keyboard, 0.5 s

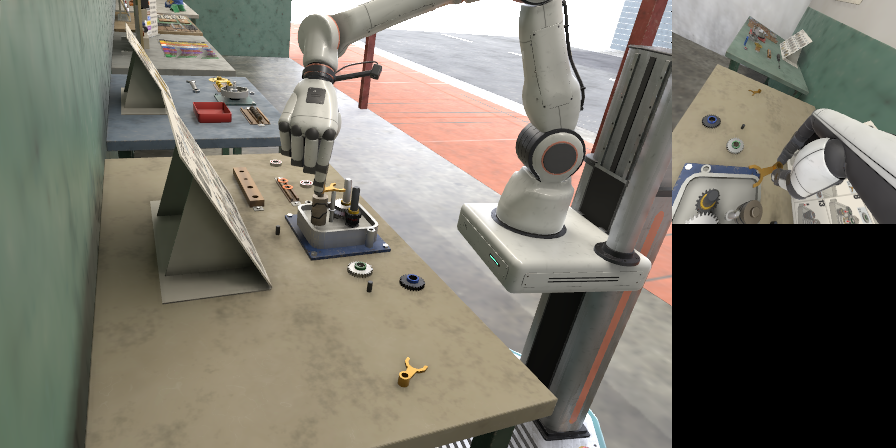R 1 376 927, 1 100 -2, -8 -2 -100, 1, tips 22 51 176, 22 82 178, 9 64 89, -14 61 79, -31 59 72. Base. Camera 534, 4 45 89, 100 -9 0

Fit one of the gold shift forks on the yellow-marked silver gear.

> d28 f3 w74 q8 x1
